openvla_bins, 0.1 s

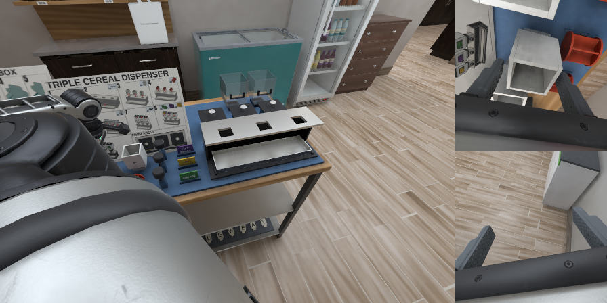R 515 83 -12, 80 16 58, 52 31 -80, 110. L -414 36 547, -30 71 64, 23 70 -67, 74. Base. Head 45 46. Camera 512, 0 -70 -72

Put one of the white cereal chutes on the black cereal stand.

128 128 128 128 128 128 255 128 129 129 128 128 128 171 128 128 128 128 128
